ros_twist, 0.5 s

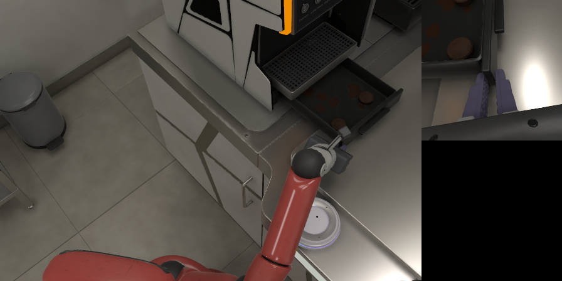R -65 -549 953, 13 -76 -64, -99 -17 0, 12. Camera -399 69 2032, 46 -29 -84, -64 -76 -9

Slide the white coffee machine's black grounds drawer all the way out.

twist: {linear: {x: -0.007, y: 0.001, z: 0.000}, angular: {x: -0.01, y: 0.00, z: 0.00}}
gripper: {position: 0.033}
